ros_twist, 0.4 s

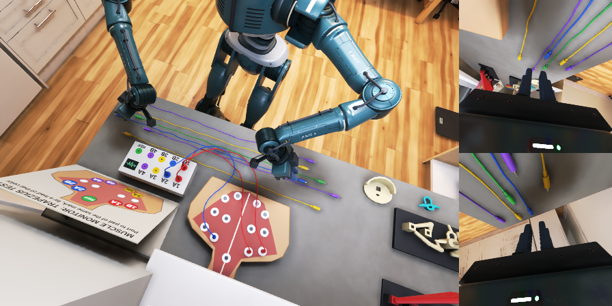R 553 -194 875, 17 -60 -79, 98 15 10, 16. L 392 446 891, -17 61 -77, -91 -39 -11, 16. Base. Camera 747 370 1632, -36 -18 -92, -58 81 6

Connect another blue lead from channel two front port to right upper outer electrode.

right_twist: {linear: {x: -0.015, y: -0.068, z: -0.083}, angular: {x: -0.44, y: 0.09, z: 0.21}}
right_gripper: {position: 0.016}
left_twist: {linear: {x: -0.080, y: 0.028, z: -0.110}, angular: {x: 0.30, y: 0.33, z: -0.25}}
left_gripper: {position: 0.016}
cmd_vel: {linear: {x: 0.000, y: 0.000}, angular: {z: 0.000}}
